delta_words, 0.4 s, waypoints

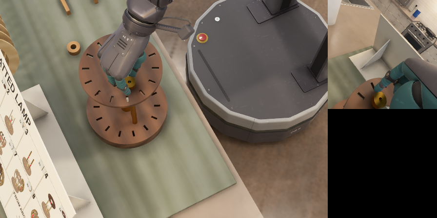R -76 990 500, 4 100 -1, -69 3 -72, 5, tips 4 30 122, 25 66 123, 6 34 81, -8 30 74, -18 32 64. Base. Camera 2163, -1 91 41, 100 1 0

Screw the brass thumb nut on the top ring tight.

R right 0 close 5t497509500i503492499m500500499r500500500l500500499 B500500500
